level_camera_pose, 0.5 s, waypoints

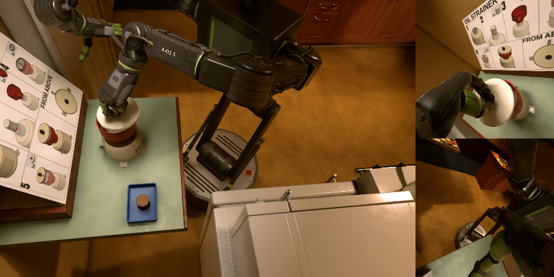R -287 649 725, 1 100 1, 65 -1 76, 96, tips 15 -32 110, 21 125 111, 4 126 112, -12 126 109, -30 121 87. L -203 656 492, 1 100 -1, 64 0 76, 13, tips 15 -31 124, 25 -62 126, 6 -56 125, -10 -43 56, -22 -42 51. Base. Camera 879, 7 85 53, 100 -8 0
R428662431501600501565499576096t500500500i500500500m500500500r500500500l500500500 L449664373501600499564500576013t500500500i500500500m500500500r500500500l500500500 B500500500

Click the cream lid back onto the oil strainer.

R429662431501600501565499576096t500501501m499499499 L446668374500600499564501576000t503482494i497515495m500505497l501501501 B501500500
